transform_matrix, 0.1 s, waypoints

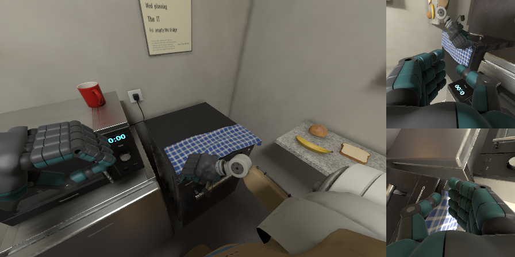R 416 -206 38, 62 53 -58, 45 36 82, 16, tips 0 -38 180, 43 4 183, 14 4 183, -14 4 183, -43 4 183. L 391 49 340, 8 -85 -52, -10 51 -86, 26, tips 0 27 180, 43 -24 183, 14 -24 183, -14 -24 183, -43 -24 183. Head -31 39. Camera 92 -45 604, 66 -41 -63, -52 -85 0
right matrix: -0.641 0.447 0.623 0.416 0.767 0.362 0.530 -0.206 0.011 0.818 -0.575 0.038; gripper: 0.016; thumb: 0.000 -0.038 0.180; index: 0.043 0.004 0.183; middle: 0.014 0.004 0.183; ring: -0.014 0.004 0.183; little: -0.043 0.004 0.183
left matrix: -0.992 -0.095 0.081 0.391 -0.118 0.508 -0.853 0.049 0.040 -0.856 -0.515 0.340; gripper: 0.026; thumb: 0.000 0.027 0.180; index: 0.043 -0.024 0.183; middle: 0.014 -0.024 0.183; ring: -0.014 -0.024 0.183; little: -0.043 -0.024 0.183
head: -0.549 0.681

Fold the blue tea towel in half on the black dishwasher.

right matrix: -0.642 0.436 0.631 0.418 0.767 0.363 0.530 -0.206 0.002 0.824 -0.567 0.040; gripper: 0.000; thumb: 0.000 -0.012 0.173; index: 0.043 -0.004 0.179; middle: 0.014 -0.004 0.179; ring: -0.014 -0.004 0.179; little: -0.043 -0.004 0.179
left matrix: -0.992 -0.099 0.074 0.391 -0.115 0.508 -0.854 0.049 0.047 -0.856 -0.515 0.340; thumb: 0.000 0.028 0.180; middle: 0.014 -0.025 0.183; ring: -0.014 -0.025 0.183
head: -0.536 0.678
